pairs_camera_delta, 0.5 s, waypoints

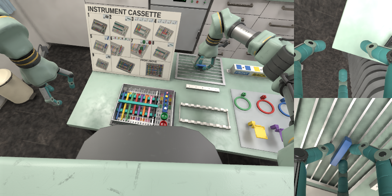R 289 -173 726, 0 51 86, -18 85 -50, 30, tips 0 -26 146, 19 11 145, -18 11 145. L -319 -23 494, 0 52 86, 76 -56 34, 69, tips 0 43 147, 37 -21 147, -37 -21 147. Base. Head 2 59. Camera 556, 0 -51 -86

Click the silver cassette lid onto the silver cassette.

R: position x=+2 y=+0 z=+1 grip=-12 thumb thumb_x=+0 thumb_y=+8 thumb_z=+1 index index_x=-5 index_y=-3 index_z=+2 middle middle_x=+5 middle_y=-2 middle_z=+1 | L: grip=+1 thumb thumb_x=+0 thumb_y=+0 thumb_z=+0 index index_x=+0 index_y=+0 index_z=+0 middle middle_x=+0 middle_y=+0 middle_z=+0 | base forward=+0 left=+0 turn_left=+0.0 | head pan=-0.2 tilt=-0.1
